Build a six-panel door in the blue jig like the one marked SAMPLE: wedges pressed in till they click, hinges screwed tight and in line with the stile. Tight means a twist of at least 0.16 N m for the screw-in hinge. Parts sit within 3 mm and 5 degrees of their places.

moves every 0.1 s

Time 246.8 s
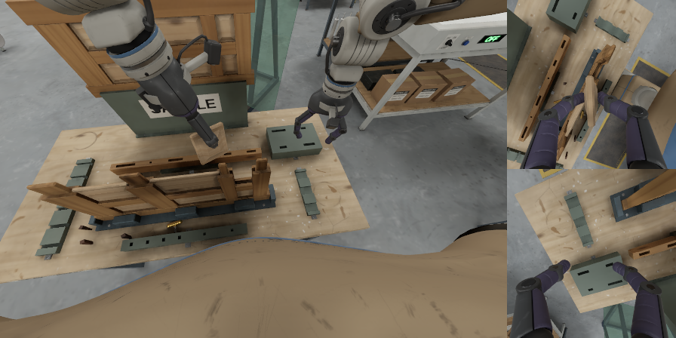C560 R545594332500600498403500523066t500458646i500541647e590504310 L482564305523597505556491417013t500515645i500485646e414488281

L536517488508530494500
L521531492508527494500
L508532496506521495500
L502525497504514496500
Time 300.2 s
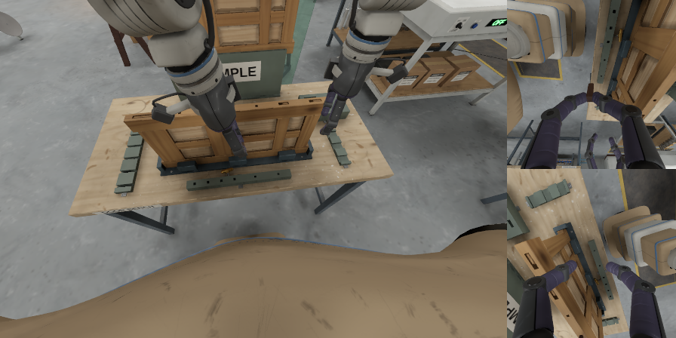C561 R544574326500600500477500403045t500469646i500530646e592489296 L495567304525597507472500596003t500507645i500488646e426492281

B523476500
B529470499
B535466499
Li500538475 B538462499
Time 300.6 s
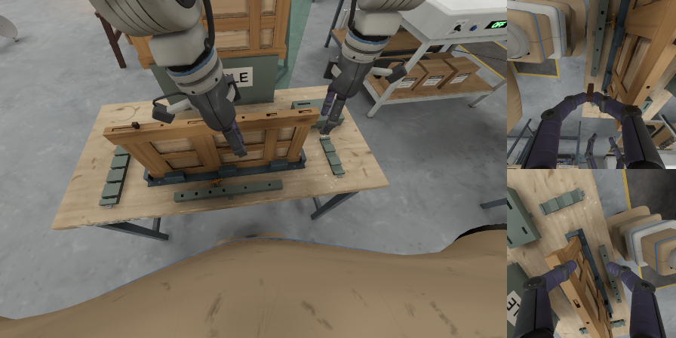C561 R544574327500600500477500403045t500469646i500530646e591489295 L495568304525597507472500596003t500507645i500488646e425492281

B541458499
B542457499
B543457499
B542457499
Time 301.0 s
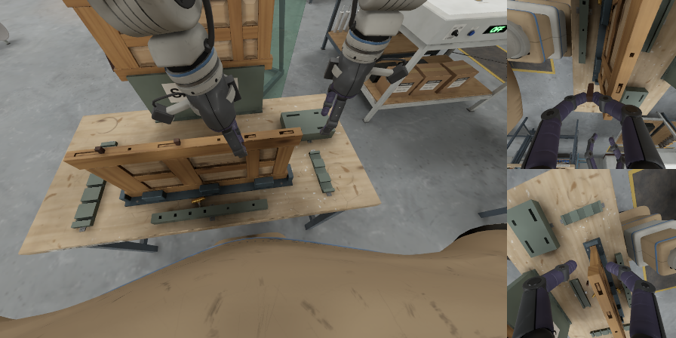C561 R544574326500600500477500403045t500469646i500530646e592489294 L495568303525597507472500596003t500508645i500488646e425492279

B539461498
B536464498
B530469499
B524475500
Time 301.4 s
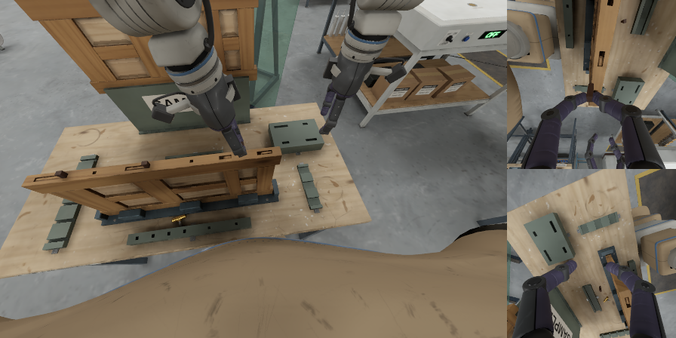C561 R543574328499600500477500403045t500469646i500530646e590489299 L494567305524597508472500596003t500508645i500488646e424492284

B518481500
R497502506 B512488500
hold
R499498498
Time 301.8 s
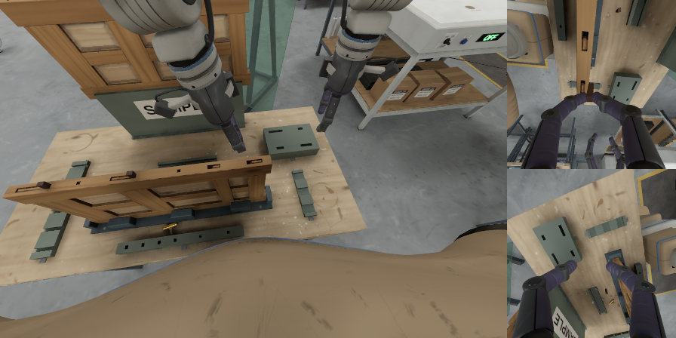C561 R543575330499600499477499403045t500469646i500530646e587490300 L494568308524597507472501596003t500508645i500488646e424493285

hold
Lt500477487i500539474
hold
L500500501
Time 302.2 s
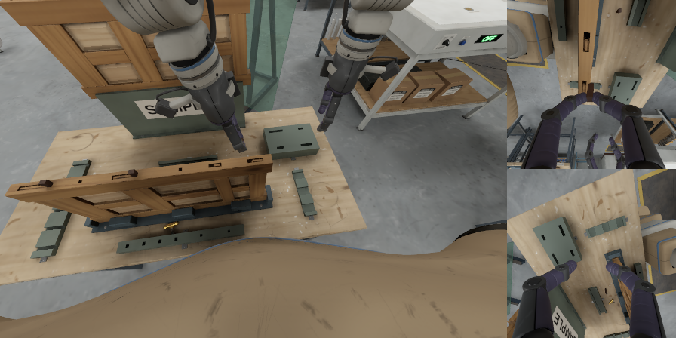C560 R543574331499600500477500403045t500469646i500530646e588490302 L494568308524597507472500596003t500508645i500488646e425493287

hold
hold
R499498498
hold
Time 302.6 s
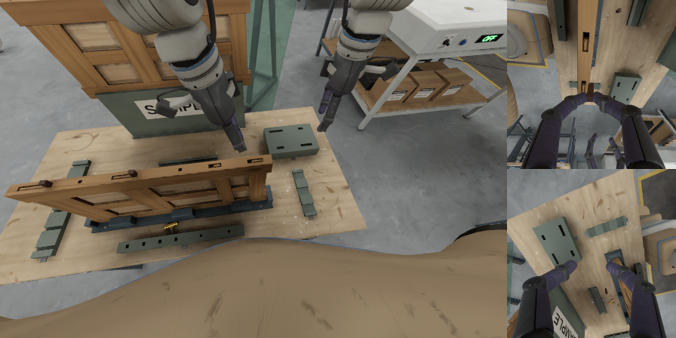C560 R543574331499600500477500403045t500469646i500530646e588490302 L494568308524597507472500596003t500508645i500488646e425493286

hold
L505498495500504500500
L514496490500510500500
L515501488500511500500
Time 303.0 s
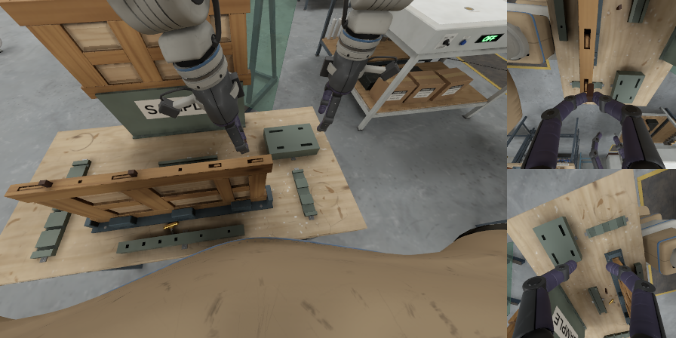C560 R543574331500600500477500403045t500469646i500530646e589490302 L497568307525597505478500597003t500508645i500488646e427493286

L507511492501508499500
L500513496
L497507498
L498501498500500500500
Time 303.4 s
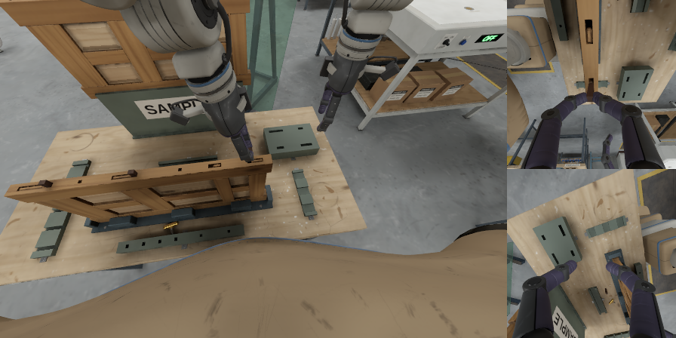C560 R543574331500600500477500403045t500469646i500530646e588490302 L498572305526596504485500599003t500508645i500488646e428495288

L499499498
hold
L499500500499500499500
L498502500497500496500
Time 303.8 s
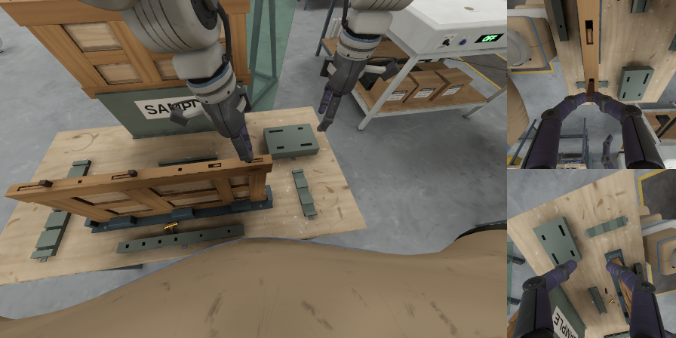C560 R543574331499600500477500403045t500469646i500530646e588490302 L498572305526596504485500599003t500508645i500488646e427495288

L497504501495501494500
L497505501495501493500
L499505500497500495500
L499506499
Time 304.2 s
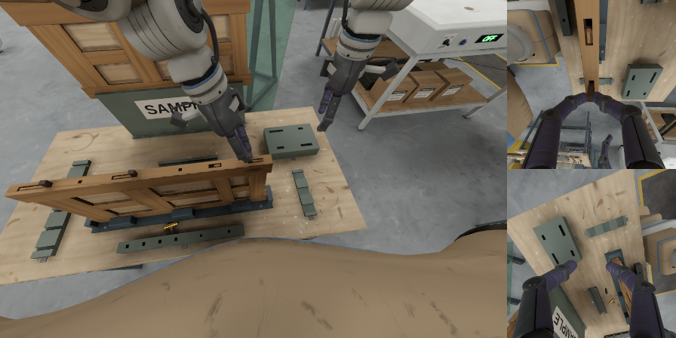C560 R543574331500600500477500403045t500469646i500530646e589490301 L498574306534594497486508599003t500508645i500488646e422500290

L500509498
L500514499
L500514499
L499509499
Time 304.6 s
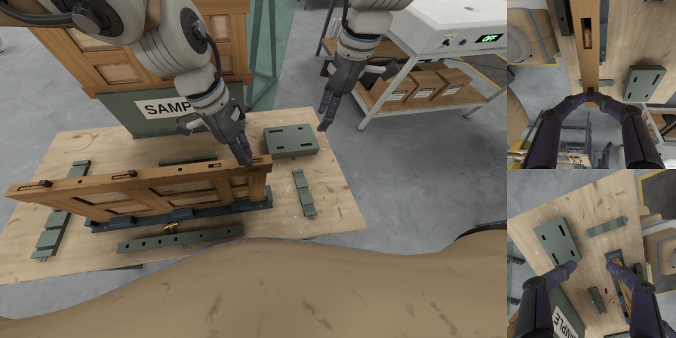C560 R543574331499600500477500403045t500469646i500530646e588490302 L498579306534594497486508599003t500508645i500488646e422503292

L499503498500500500500
L499502498
L499502498
hold
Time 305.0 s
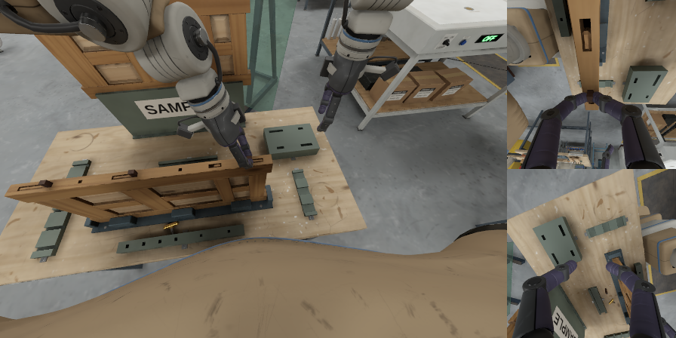C560 R543574331499600500477500403045t500469646i500530646e588490302 L498581306534594497486508599003t500508645i500488646e422504292

hold
Lt500478488i500537476
L499500499t500489495i500520491
L499499499t500501500i500500501
Lt500502500i500498500
L499498498t500504500i500496500
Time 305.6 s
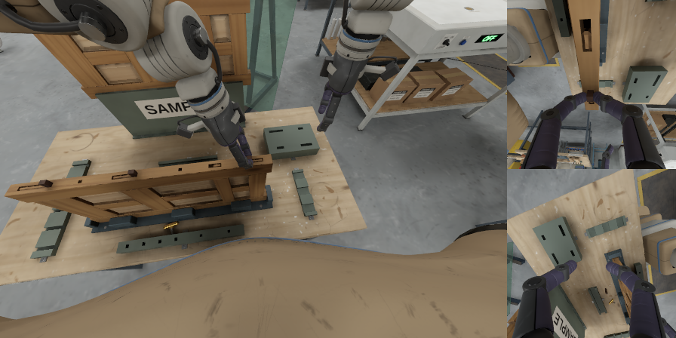C560 R543574331500600500477500403045t500469646i500530646e588490302 L498580306534594497486508599007t500510646i500486647e422504292

L498496498t500512500i500491499
L496491499t500513500i500490500
L492479499t500509500i500495500
L489471500t500503500
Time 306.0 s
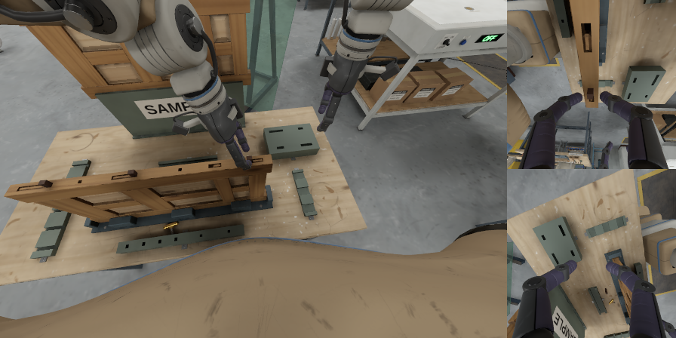C560 R543574331499600500477500403045t500469646i500530646e588490301 L497577306534594497486508599028t500522646i500478646e420502291

L492478499
hold
hold
L500499499
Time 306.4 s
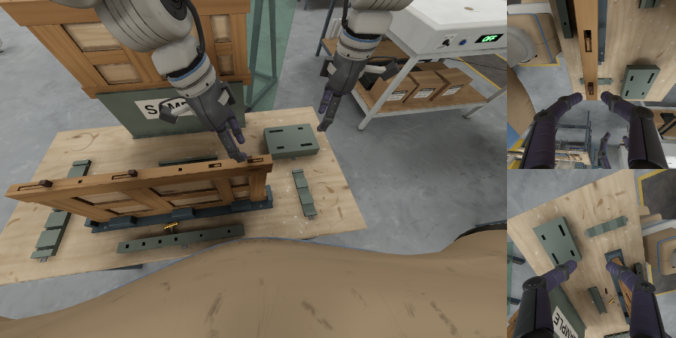C560 R543574331500600500477500403045t500469646i500530646e588490302 L495571306534594497486508599027t500522646i500478646e419499289

hold
hold
L498498498
hold
L498498499
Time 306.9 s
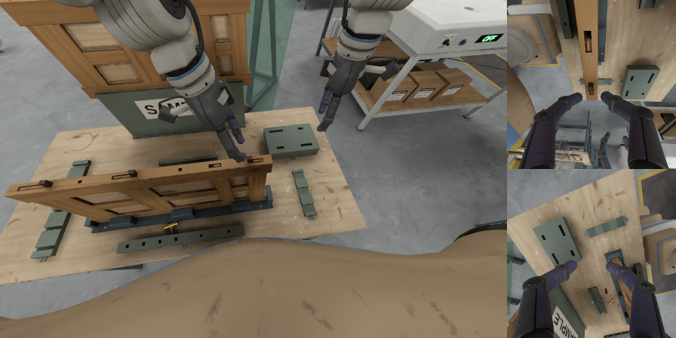C560 R543574331500600500477500403045t500469646i500530646e588490302 L494571306534594497486508599027t500522646i500478646e418499289

hold
hold
hold
L489504510499497503500
L479511522498494507500
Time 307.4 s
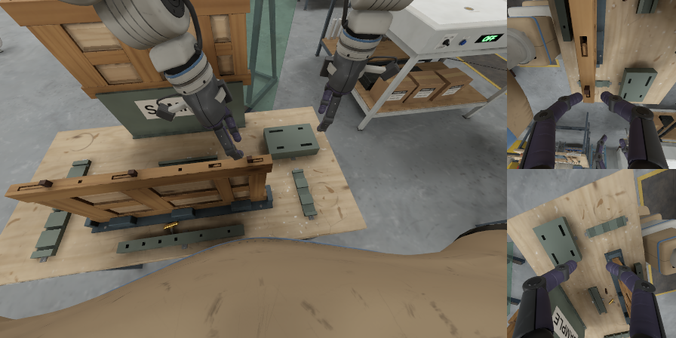C560 R543574331499600500477500403045t500469646i500530646e588490302 L491572309532595497483509598027t500522646i500478646e418499289

L473522530498492509500
L471532531499492509500e510510507
L471539528500492509500
L470541524500491509500
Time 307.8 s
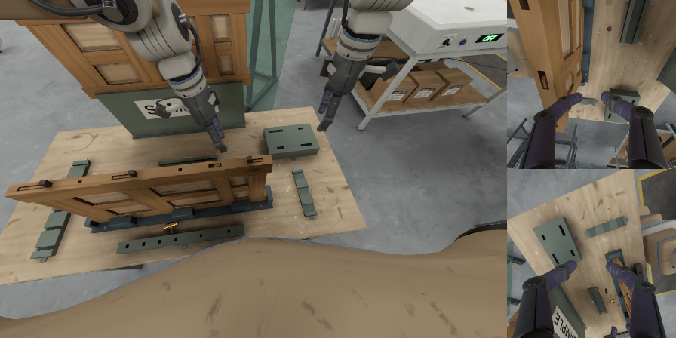C560 R543574331500600500477500403045t500469646i500530646e588490301 L480586321520598497471508595027t500522646i500478646e421503291

L470545517500492509500
L471548511501493508500
L473550504501494507500
L473552500501493507500
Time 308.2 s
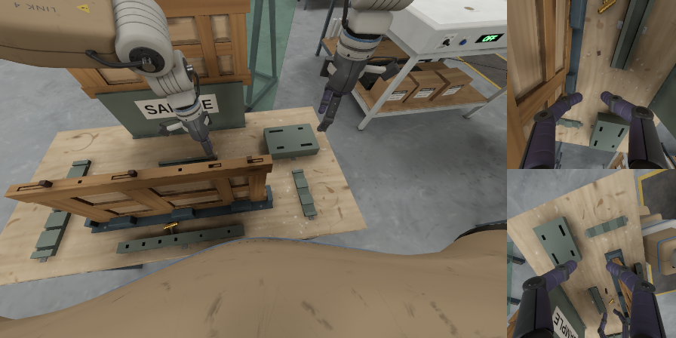C560 R543574331499600500477500403045t500469646i500530646e589490301 L468606326509600498461505592027t500522646i500478646e422513295

L474552497501494506500
L475550496501495505500e497528505
L478544495501496505500
L482534496501496504500
